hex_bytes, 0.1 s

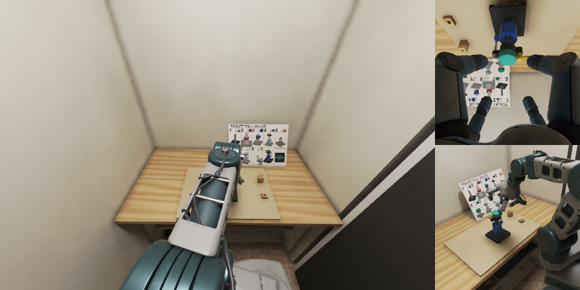R 47 469 454, 8 81 58, -66 -40 64, 90, tips 0 -55 157, 54 0 157, 0 54 158, -54 0 157. Base. Camera 755, 0 60 80, 100 0 0

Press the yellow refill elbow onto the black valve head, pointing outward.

8057F27E78008008006FD800800800800800800800800800800800800800800800
